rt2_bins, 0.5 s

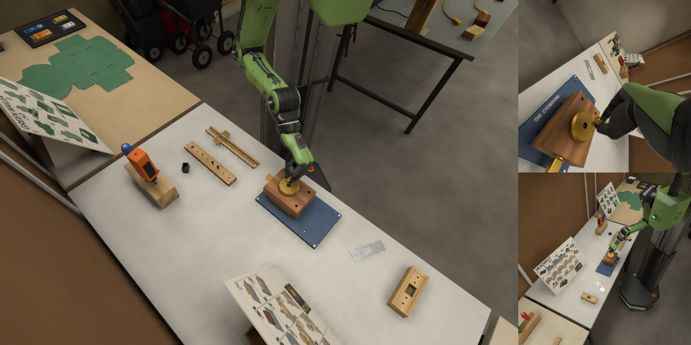R 356 -206 145, 24 -38 -89, 89 46 5, 0, tips 16 37 124, 17 55 126, 6 45 63, -10 43 56. Base. Camera 718 -422 806, -52 17 -84, 30 95 1

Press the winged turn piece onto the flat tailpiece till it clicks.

0 128 128 121 129 129 128 255 128 128 128 128 128 128 128 128 128 128 128 128 128 128 128
